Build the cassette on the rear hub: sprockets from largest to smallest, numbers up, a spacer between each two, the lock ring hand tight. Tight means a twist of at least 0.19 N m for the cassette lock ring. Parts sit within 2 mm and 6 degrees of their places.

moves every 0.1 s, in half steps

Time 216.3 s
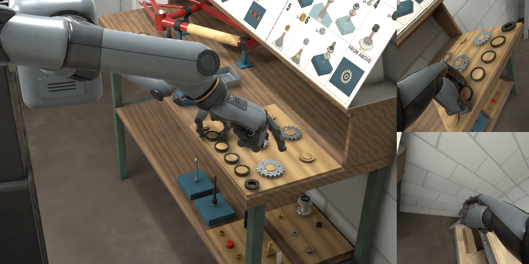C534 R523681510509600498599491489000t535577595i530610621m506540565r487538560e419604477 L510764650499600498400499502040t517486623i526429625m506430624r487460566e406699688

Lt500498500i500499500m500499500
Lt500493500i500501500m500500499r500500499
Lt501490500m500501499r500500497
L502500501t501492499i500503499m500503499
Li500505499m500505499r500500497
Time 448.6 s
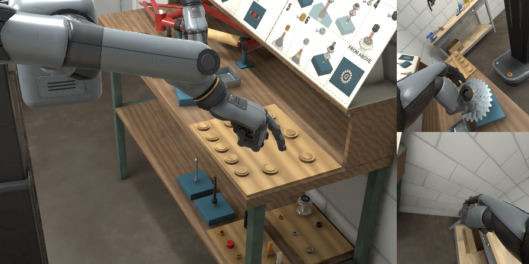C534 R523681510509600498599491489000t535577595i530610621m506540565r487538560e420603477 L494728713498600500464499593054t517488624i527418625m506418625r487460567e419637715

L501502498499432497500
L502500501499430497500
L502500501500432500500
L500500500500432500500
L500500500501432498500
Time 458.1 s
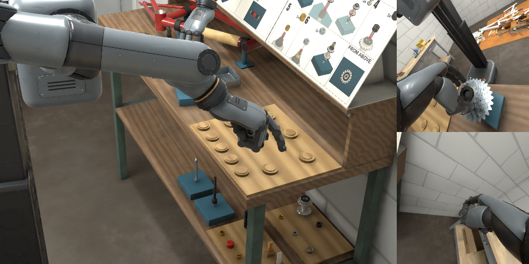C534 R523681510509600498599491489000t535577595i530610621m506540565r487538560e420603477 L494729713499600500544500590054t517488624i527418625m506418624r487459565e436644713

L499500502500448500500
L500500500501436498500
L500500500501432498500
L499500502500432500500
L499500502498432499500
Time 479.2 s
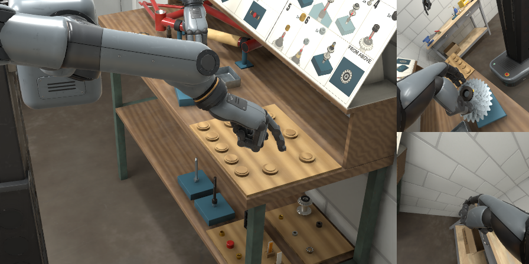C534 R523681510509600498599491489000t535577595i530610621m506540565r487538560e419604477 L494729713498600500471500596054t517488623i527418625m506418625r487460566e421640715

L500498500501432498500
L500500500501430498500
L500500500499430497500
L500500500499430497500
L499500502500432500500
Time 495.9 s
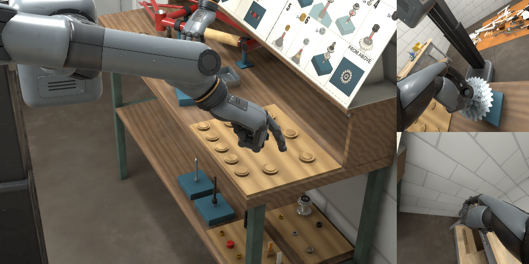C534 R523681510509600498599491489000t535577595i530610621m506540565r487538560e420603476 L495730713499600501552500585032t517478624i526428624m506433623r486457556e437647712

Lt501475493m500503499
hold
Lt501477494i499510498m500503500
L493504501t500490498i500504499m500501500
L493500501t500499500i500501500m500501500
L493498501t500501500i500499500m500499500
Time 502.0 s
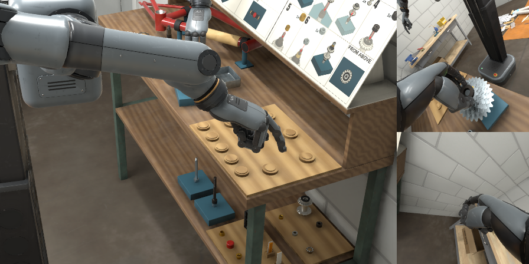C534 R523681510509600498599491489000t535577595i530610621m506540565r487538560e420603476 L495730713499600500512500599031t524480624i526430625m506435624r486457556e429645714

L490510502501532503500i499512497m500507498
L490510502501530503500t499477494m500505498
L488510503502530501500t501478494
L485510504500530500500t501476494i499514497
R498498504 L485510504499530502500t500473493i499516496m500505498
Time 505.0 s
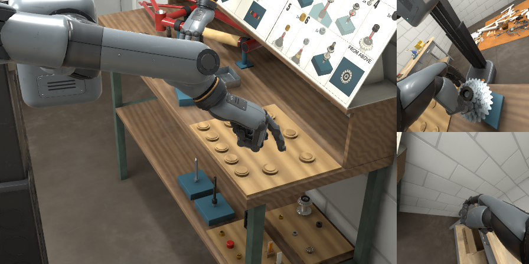C534 R523681510509600498599491489000t535577595i530610621m506540565r487538560e419603477 L494729713499600501546500589051t517486623i527419625m506419624r487460566e436645713

L500500500500464500500
R500500500 L500500500500460500500t500499500i500501500m500501500
L499500502500464500500t500496500i500502500
L499500502501472498500t500499500i500501500
L500502500501480498500t500499500i500501500
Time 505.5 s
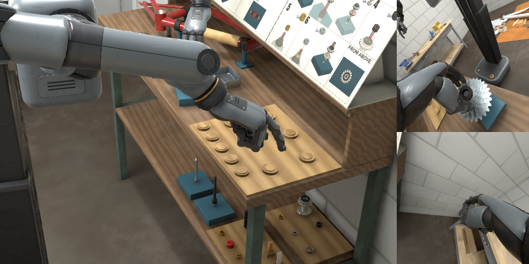C534 R523681510509600498599491489000t535577595i530610621m506540565r487538560e420603476 L494729713498600501518500598048t517485623i527421625m506420624r487460566e430643714

L501504498498488499500t501491499i500505499m500505499r500500499
L501502498498494499500t500498500i500503500m500503500r500500501
Lt500493500i500504500m500504500r500499500
L500500500t500502500i500500501m500500501r500500501
Lt500502500i500501500
Lt500499500i500501500m500501500
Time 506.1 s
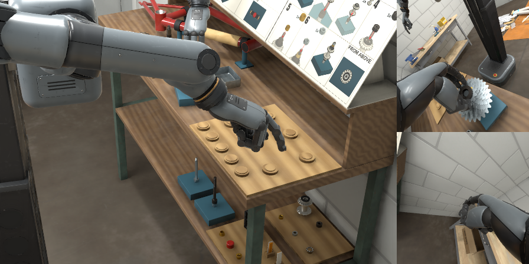C534 R523681510509600498599491489000t535577595i530610621m506540565r487538560e420603476 L494730713499600500509500600041t517482623i526425625m506424625r487460567e428643714

L498502499t500493499i500504499m500503499r500500499
Lt500500501i500501500m500501500
L500502500t500499500i500501500r500499500
L500504500t501493499i500503500m500503500r500500499
Lt501483496i499508498m500508498r500500497
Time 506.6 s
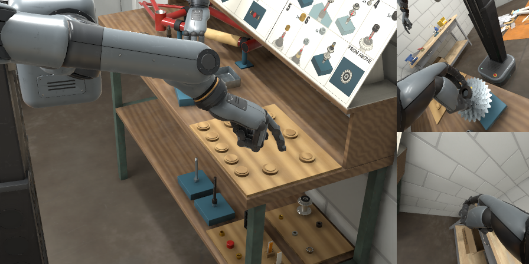C534 R523681510509600498599491489000t535577595i530610621m506540565r487538560e420603476 L494730713499600500510500600036t517479623i526428625m506427624r487460566e429643714

Lt502474493i499512497m500512496
L499504497m500509497r500500497
Lt503473492i499513497m500510497r500500497
L499504497
Lr500500497
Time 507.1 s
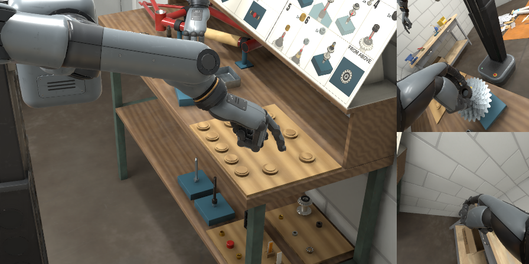C534 R523681510509600498599491489000t535577595i530610621m506540565r487538560e420603476 L494730713499600500509500600033t516479623i526429624m506430623r487460561e429643714

Li499512498
L499504497500504500500r500499497
L499504497500506500500
L499504497499512502500
L499504497499518502500t503473492m500508498r500499499
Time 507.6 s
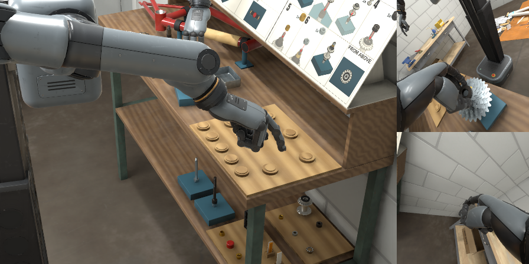C534 R523681510509600498599491489000t535577595i530610621m506540565r487538560e420603476 L494730713499600500515500599032t517479624i526429625m506431623r487459558e429644714

L499504497500520500500
L496504498500522500500
L496504498500524500500t501475493i499512497m500506498r500499499
L496504498500526500500
L496506498499526502500i499511497m500505498
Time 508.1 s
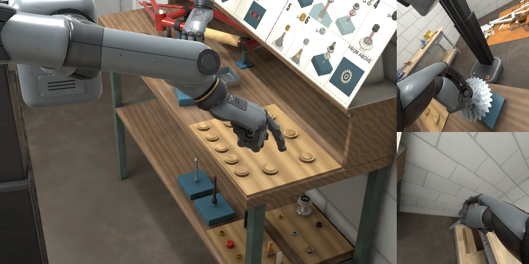C534 R523681510509600498599491489000t535577595i530610621m506540565r487538560e420603476 L494730713499600501535499594032t519479624i526429624m506432623r486457556e433645713

L496506498499526502500t499475493
L496504498500524500500
L496504498500522500500t500474493i499512498m500507498
L495504497499518502500t501473492i499513497
L494504499499514502500
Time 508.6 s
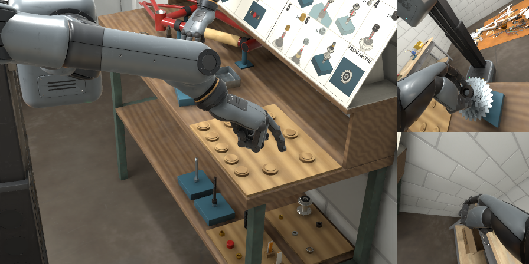C534 R523681510509600498599491488000t535577595i530610621m506540565r487538560e420603476 L495730713499600501551500586032t518479624i526429625m506433623r486457556e437646712

L494506499499510502500t501474493i499512497
Lt501476493
Li499511497m500505498
Lt502477494m500504498
Lt502479495i499509498m500504499
L495504502t501491498i500504499m500502499
L496500500t500501500i500499500m500499500
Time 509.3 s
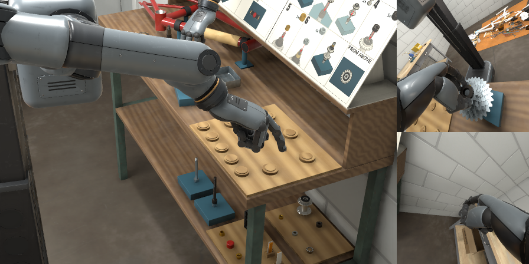C534 R523681510509600498599491489000t535577595i530610621m506540565r487538560e420603476 L495730713499600501553500585032t518479624i526429624m506433623r486457556e437646712

L496498500t500502500i500499500
L496496500
L497492501500498500500t500501500i500498500m500498500
L499486502t500501500i500498500m500497500
L499480502500496500500t500507500i501492500m500491501r500501503
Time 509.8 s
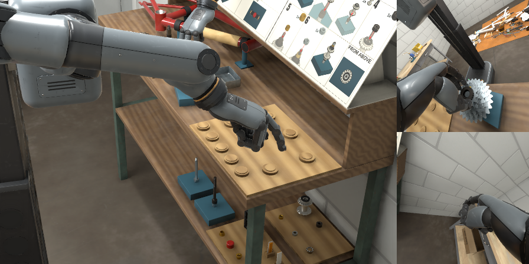C534 R523681510509600498599491489000t535577595i530610621m506540565r487538560e420603476 L494728713499600501553500585037t518482624i526427624m506430623r486457556e436645712

L497476501500492500500t500501500i500497500m500494501r500501505
L496470500500488500500t499504500i501494500m500492501r500501505
L494460499500486500500t499500500i500499500m500497501r500501505
L489452499500482500500t499506500i501493500m500493501r500501505
L486450498500480500500t500501500i500499500m500498500r500501504
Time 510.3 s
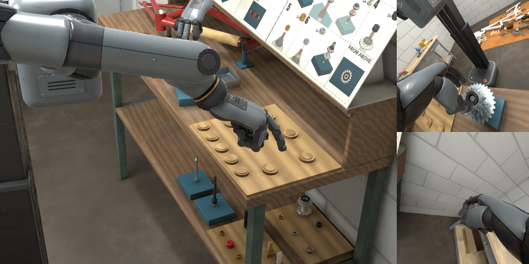C534 R523681510509600498599491489000t535577595i530610621m506540565r487538560e420603476 L493719713499600501542500591050t517487624i527420624m506420625r487459564e431639714

L483452499500478500500t500505500i501494500m500494500r500501503
L482454500500478500500t500501500i500499500m500499500
L481458502500478500500t500506500i501494500m500494500
L482462500498478499500t500502500i500499500m500499500
L480466500497478501500t500506500i501494500m500494500
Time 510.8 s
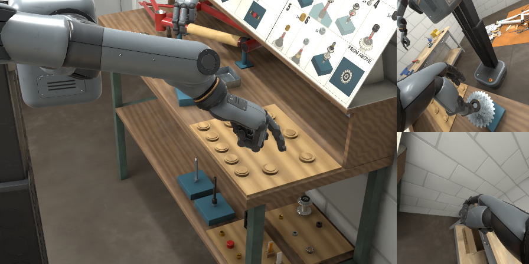C534 R523681510509600498599491489000t535577595i530610621m506540565r487538560e420603476 L488706713499600501523499597062t517492624i527414625m506414625r487460567e420631714

L478468500499478502500t500502500i500499500m500499500
L476472500500478500500t500506500i501494500m500494500
L474474499500478500500t500501500i500499500m500499500
L472478498500480500500t500506500i500495500m500494500
L474484499498482499500t500502500i500499500m500498500
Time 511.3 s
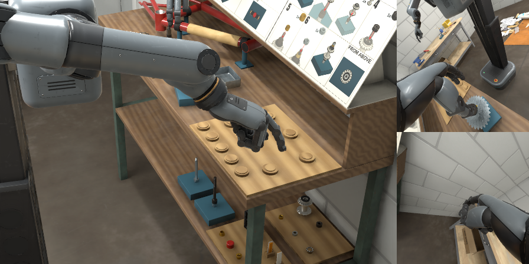C534 R523681510509600498599491489000t535577595i530610621m506540565r487538560e420603476 L481699713499600501502499600072t516497624i528409625m506409625r487460567e409623712

L480488500498486499500t500504500i500497500m500496500
L485492499500490500500i500498500
L492496498500494500500m500498500
L498498499
hold
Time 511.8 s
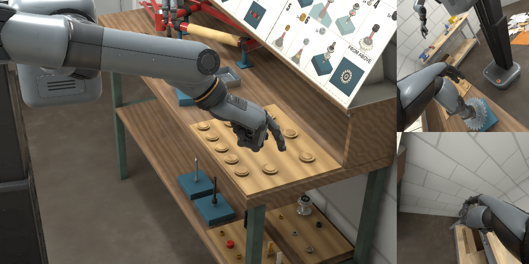C534 R523681510509600498599491489000t535577595i530610621m506540565r487538560e420603476 L477697713499600500494500600079t516501624i528406625m506405625r487460567e405619711

hold
hold
hold
hold
hold
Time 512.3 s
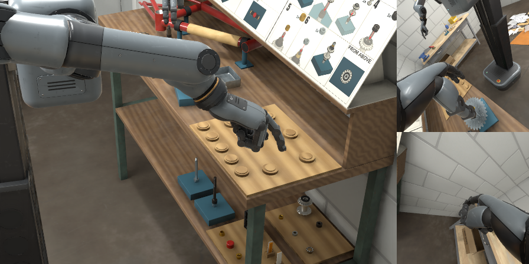C534 R523681510509600498599491489000t535577595i530610621m506540565r487538560e420603476 L477697713499600500494500600079t516501624i528406625m506405625r487460567e405619711

hold
hold
hold
hold
hold
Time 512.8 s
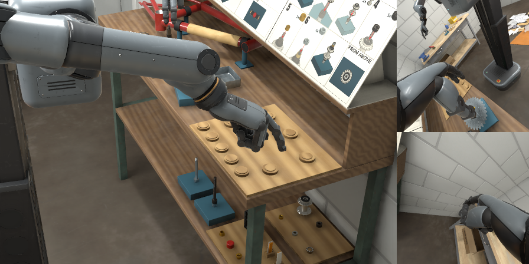C534 R523681510509600498599491489000t535577595i530610621m506540565r487538560e420603476 L477697713499600500494500600079t516501624i528406625m506405625r487460567e405619711

done
